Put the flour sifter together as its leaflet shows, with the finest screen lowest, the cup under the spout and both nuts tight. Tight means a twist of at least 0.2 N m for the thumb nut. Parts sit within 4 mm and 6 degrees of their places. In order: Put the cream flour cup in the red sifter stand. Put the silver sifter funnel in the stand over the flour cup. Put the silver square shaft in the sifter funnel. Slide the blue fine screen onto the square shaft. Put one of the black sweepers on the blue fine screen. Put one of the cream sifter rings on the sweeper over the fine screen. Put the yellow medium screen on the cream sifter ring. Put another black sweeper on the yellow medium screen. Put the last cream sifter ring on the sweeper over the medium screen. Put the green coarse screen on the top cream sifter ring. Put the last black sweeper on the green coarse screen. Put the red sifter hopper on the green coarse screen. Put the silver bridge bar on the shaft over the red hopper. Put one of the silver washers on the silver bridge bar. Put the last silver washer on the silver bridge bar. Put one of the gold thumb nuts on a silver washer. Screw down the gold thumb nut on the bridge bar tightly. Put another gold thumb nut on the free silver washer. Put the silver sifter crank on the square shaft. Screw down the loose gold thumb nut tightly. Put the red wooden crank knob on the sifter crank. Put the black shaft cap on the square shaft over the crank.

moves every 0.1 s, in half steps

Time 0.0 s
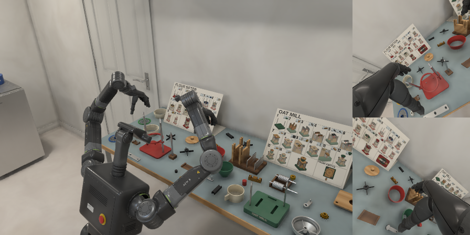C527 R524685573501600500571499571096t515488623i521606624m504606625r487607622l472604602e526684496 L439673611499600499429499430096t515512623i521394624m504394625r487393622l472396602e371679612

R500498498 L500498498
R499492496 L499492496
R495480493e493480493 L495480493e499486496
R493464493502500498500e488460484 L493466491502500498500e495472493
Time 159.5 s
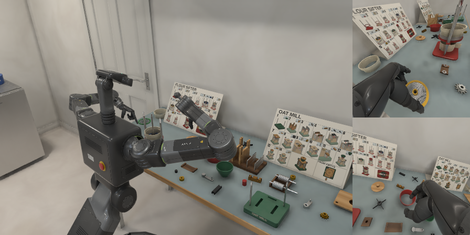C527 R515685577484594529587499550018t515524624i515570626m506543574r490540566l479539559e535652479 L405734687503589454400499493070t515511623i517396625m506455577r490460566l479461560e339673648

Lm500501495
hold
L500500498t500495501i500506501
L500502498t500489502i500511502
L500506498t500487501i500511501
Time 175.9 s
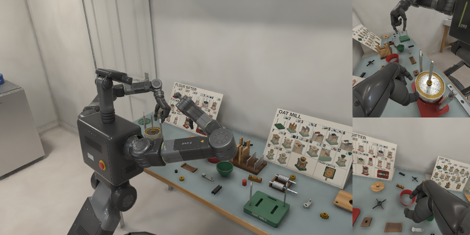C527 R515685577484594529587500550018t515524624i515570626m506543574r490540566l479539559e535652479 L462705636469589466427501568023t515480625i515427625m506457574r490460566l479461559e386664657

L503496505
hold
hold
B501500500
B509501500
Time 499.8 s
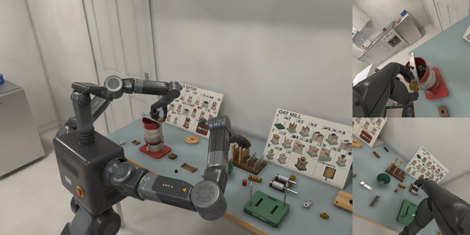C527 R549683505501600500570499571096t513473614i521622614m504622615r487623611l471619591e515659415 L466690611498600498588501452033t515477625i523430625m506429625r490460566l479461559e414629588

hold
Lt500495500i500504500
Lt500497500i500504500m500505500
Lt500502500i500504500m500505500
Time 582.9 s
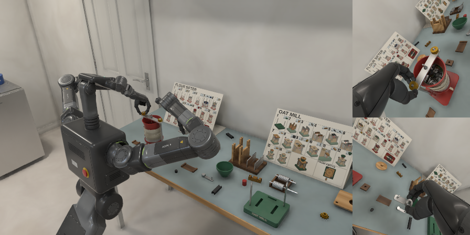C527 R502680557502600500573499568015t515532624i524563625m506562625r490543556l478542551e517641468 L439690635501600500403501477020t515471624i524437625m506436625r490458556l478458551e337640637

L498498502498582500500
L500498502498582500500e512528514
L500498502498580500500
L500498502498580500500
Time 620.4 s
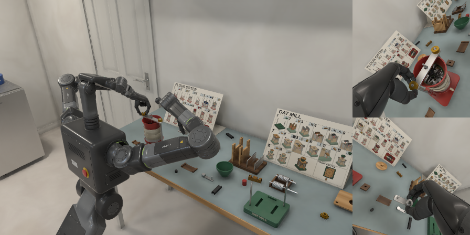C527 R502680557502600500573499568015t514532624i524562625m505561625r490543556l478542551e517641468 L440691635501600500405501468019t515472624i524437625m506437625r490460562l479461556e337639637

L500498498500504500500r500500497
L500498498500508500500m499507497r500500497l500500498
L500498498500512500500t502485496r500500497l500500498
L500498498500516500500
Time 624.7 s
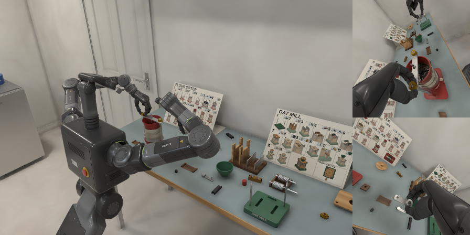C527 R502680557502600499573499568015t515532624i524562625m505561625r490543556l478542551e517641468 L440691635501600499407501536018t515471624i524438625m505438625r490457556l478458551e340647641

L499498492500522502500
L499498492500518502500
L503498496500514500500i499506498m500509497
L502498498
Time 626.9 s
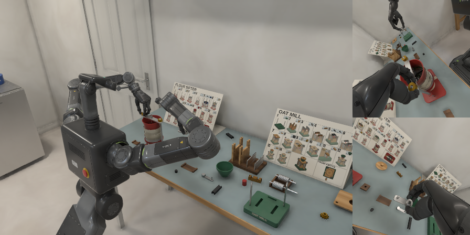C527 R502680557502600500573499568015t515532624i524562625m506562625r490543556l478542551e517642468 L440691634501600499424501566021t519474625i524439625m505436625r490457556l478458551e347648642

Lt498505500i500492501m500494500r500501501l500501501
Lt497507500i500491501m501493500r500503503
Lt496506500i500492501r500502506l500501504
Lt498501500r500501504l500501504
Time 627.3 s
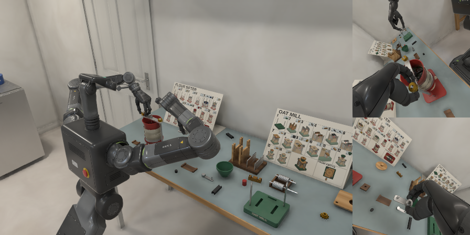C527 R502680557502600500573499568015t515532624i524562625m506561625r490543556l478542551e517642468 L440691634501600500425501566036t516480625i524430626m506429625r490460559l478459552e347648642

Li500498500r500500503l501501506
L498498498r500500502
Ll501501504
Lr500500502l500500502
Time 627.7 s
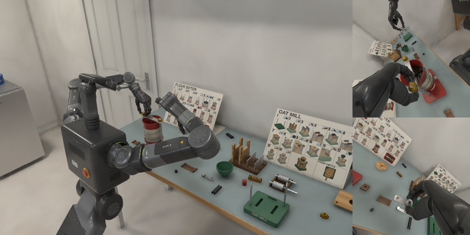C527 R502680557502600500573499568015t515532624i524562625m506561625r490543556l478542551e517642468 L440691634500600500425501566036t515479625i524428626m506428625r490460563l479461559e347648642

Lr500500502
Lr500500502l500500501
Rt502511497 Lr500500502
hold
L498494498
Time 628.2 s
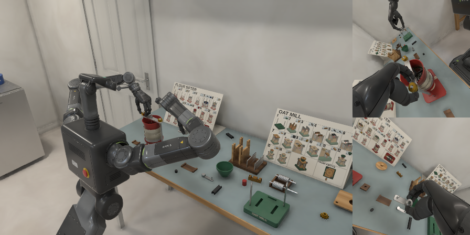C527 R502680557502600500573499568015t515532624i524562625m506561625r490543556l478542551e517642468 L440691634500600500425501566036t515479625i524428626m506428625r490460566l478461560e347648642

L498484498
L500472500
L498458500
L491454509500494500500
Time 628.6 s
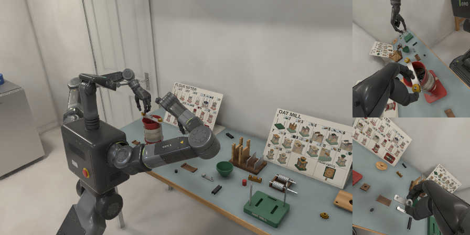C527 R502680557502600500573499568015t515532624i524562625m506561625r490543556l478542551e517642468 L440684634501600500424501565036t515479625i524428626m506428625r490460566l478461560e348647642

L480460525500484500500e481486493
L469468540502476502500
L464474547502472502500
L462478551502472500500
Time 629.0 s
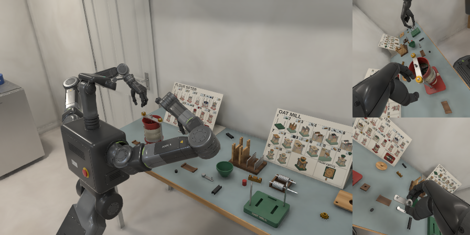C527 R502680557502600500573499568015t515532624i524562625m506561625r490543556l478542551e517641468 L433679643500600500414500551036t515479625i524428626m506428625r490460566l478461560e342645640

L462480549502472500500
L460482548502472500500
L456488546502476500500e463504488
L454492545502478500500
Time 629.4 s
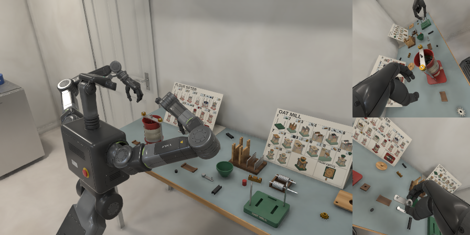C527 R502680557502600500573499568015t515532624i524562625m506561625r490543556l478542551e517642468 L424676653500600501406499534036t515479625i524428626m506428625r490460566l478461560e334647638

L454494545500478500500
L459492540500480500500
L466494533502484502500
L476496523502490502500
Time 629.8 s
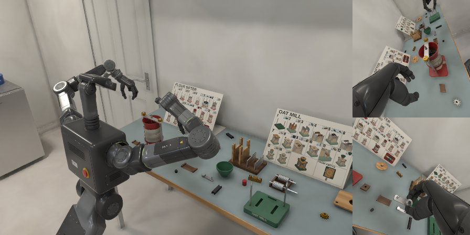C527 R502680557502600500573499568015t515532624i524562625m506561625r490543556l478542551e517642468 L416675661499600501402499522036t515479625i524428626m506428625r490460566l478461560e328649637

L485496516500494500500
L493496509500496500500
hold
hold
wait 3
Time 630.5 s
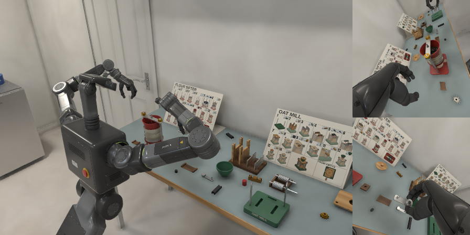C527 R502680557502600500573499568015t515532624i524562625m506561625r490543556l478542551e517642468 L415675663499600501402499519036t515479625i524428626m506428625r490460566l478461560e328650636

L501498496
hold
hold
hold
R495498507
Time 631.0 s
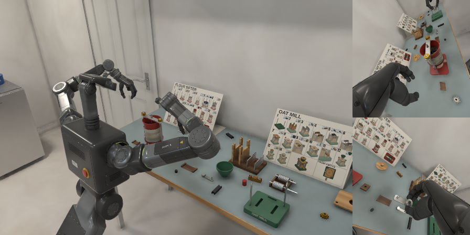C527 R502680557502600500573499568015t515532624i524562625m506561625r490543556l478542551e517642468 L415675662499600501402499519036t515479625i524428626m506428625r490460566l478461560e327650636

R487496518
R477494531500502500500
R471494540
R464494551500502500500
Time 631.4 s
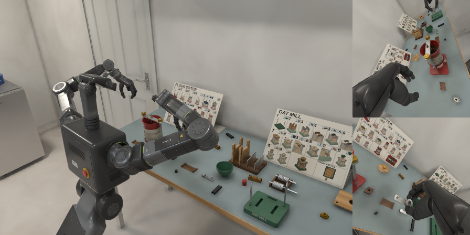C527 R496679564502600499574499568015t515532624i524562625m506561625r490543556l478542551e517638476 L415675662499600501402499519036t515479625i524428626m506428625r490460566l478461560e327650636

R461494557500504500500e492464574
R458492558502504500500
R458492558 L500498498
R458492558502502500500
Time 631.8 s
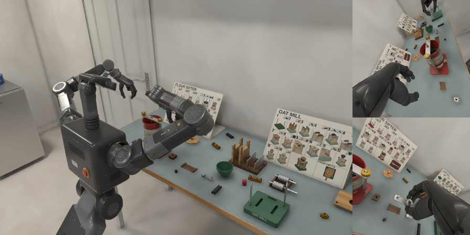C527 R487678577502600500575499566015t515532624i524562625m506561625r490543556l478542551e514631492 L415675663499600501402499519036t515479625i524428626m506428625r490460566l478461560e327650636

R458492558500504500500
R458492558e472474575
R456492558502502500500
R456492558502502500500
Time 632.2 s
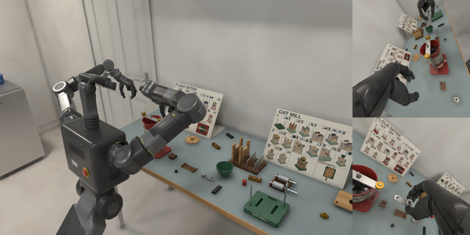C527 R478677590502600500577499564015t515532624i524562625m506561625r490543556l478542551e508626508 L415675663499600501402499519036t515479625i524428626m506428625r490460566l478461560e327649636

R456494558502504502500
R456494558
R456496558502504500500
R454500558
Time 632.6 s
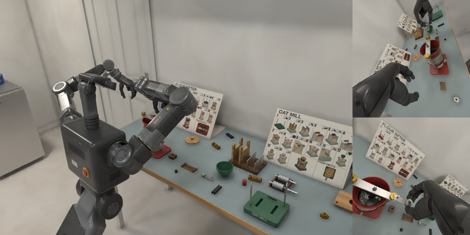C527 R469676602501600500578500562015t515532624i524562625m506561625r490543556l478542551e501625522 L415675663499600501402499519036t515479625i524428626m506428625r490460566l478461560e328650636

R455502556500506500500
R457502556500506500500
R456504558502506500500t502512497i499494499m499495498
R457504556502504500500
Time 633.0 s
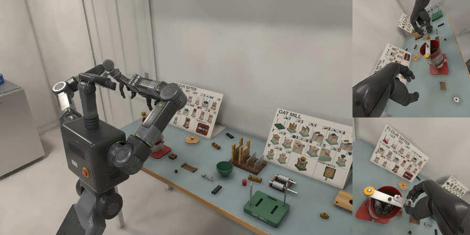C527 R459677615501600499581500559015t516532624i524562625m506561625r490543556l478542551e490625536 L415675663499600501402499519036t515479625i524428626m506428625r490460566l478461560e328649636

R460504550502504500500
R470510538e468524546
R480516523
R490518511
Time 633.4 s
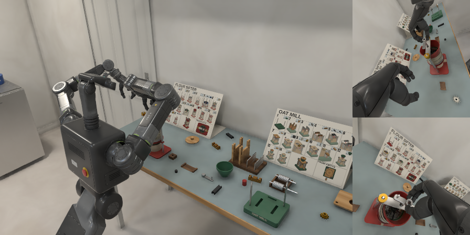C527 R453680623501600500582500558015t516533624i524563626m506561625r490543556l478542551e483629545 L415675663499600501402499519036t515479625i524428626m506428625r490460566l478461560e328649636

R495514503
Rt500511497
hold
hold
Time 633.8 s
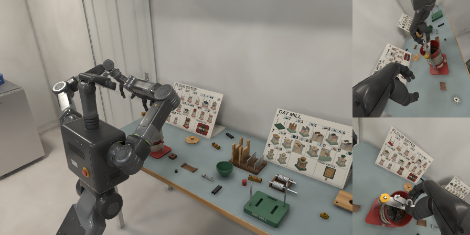C527 R453682623501600500582500558015t515532624i524563626m506561625r490543556l478542551e483630546 L415675663499600501402499519036t515479625i524428626m506428625r490460566l478461560e328649636

hold
hold
R501496494500502500500
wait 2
R501498496
hold
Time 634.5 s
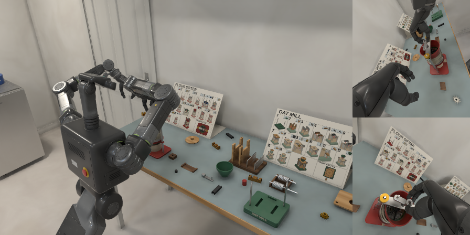C527 R453682623501600500582500557015t515532624i524562626m506561625r490543556l478542551e483629546 L415675663499600501402499519036t515479625i524428626m506428625r490460566l478461560e328649636

hold
R501498496504498501500
R501498496508498501500
R501498494512498502500
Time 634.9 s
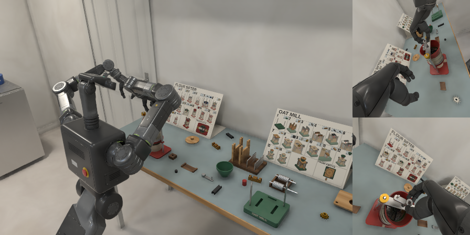C527 R453682623500600503582498558015t515532624i524562626m506561625r490543556l478542551e484629545 L415675663499600501402499519036t515479625i524428626m506428625r490460566l478461560e328649636

R501498494512498502500
R501500496508498501500
hold
R498502498
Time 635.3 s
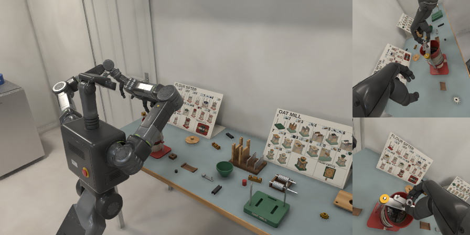C527 R453682623499600508581496559015t515532624i524562626m506561625r490543556l478542551e486630543 L415675663499600501402499519036t515479625i524428626m506428625r490460566l478461560e328649636

R498504498
R501506496
R501504496
R501504496
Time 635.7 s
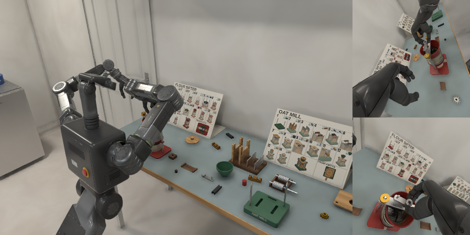C527 R453683623499600508581496559015t515532624i524562626m506561625r490543556l478542551e486630543 L415675663499600501402499519036t515479625i524428626m506428625r490460566l478461560e328649636

R501504496
R500504498e503512507
R500502498
Re503514507
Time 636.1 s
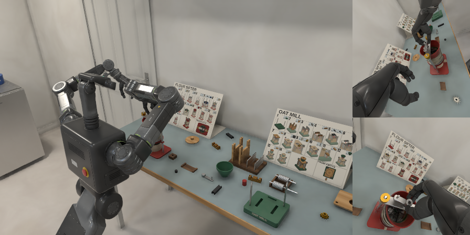C527 R453685623499600508581496559015t515532624i524562626m506561625r490543556l478542551e487632544 L415675663499600501402499519036t515479625i524428626m506428625r490460566l478461560e327649636

Rt500511496i499493497m500496498
hold
hold
hold
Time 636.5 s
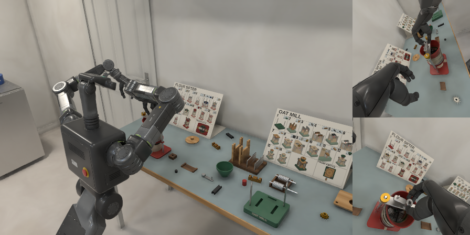C527 R453685623499600508581496559014t514532624i524562625m505561625r490543556l478542551e487633545 L415675663499600501402499519036t515479625i524428626m506428625r490460566l478461560e328649636

R499500496500500498500
R499502496500502498500
R499504496
R501504496
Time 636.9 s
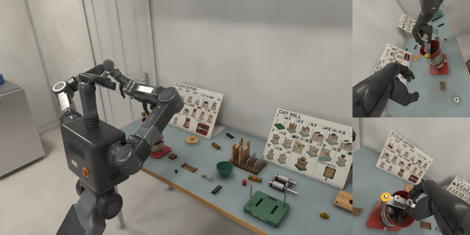C527 R453686623500600508581495558014t514532624i524562625m505561625r490543556l478542551e487633545 L415675663499600501402499519036t515479625i524428626m506428625r490460566l478461560e328649636

R501504496
R500504498
R500506498
R501506496
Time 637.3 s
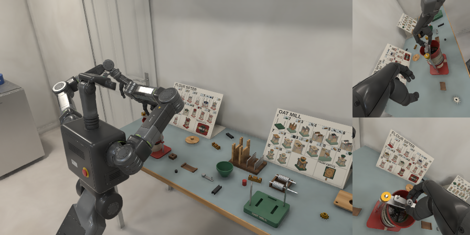C527 R453687623500600508581495558014t514532624i524562625m505561625r490543556l478542551e487634545 L415675663499600501402499519036t515479625i524428626m506428625r490460566l478461560e328649636

R501506496
R501504496
R499504496
R499502496
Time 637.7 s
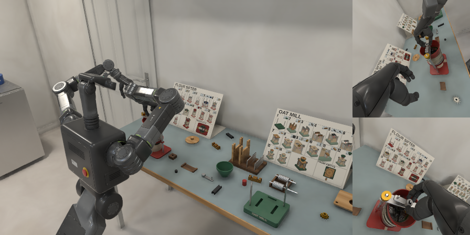C527 R453689623500600508581495558014t514532624i524562625m505561625r490543556l478542551e487634545 L415675663499600501402499519036t515479625i524428626m506428625r490460566l478461560e328649636

R500502498
R500502498e503516507
hold
R501500496e505520507
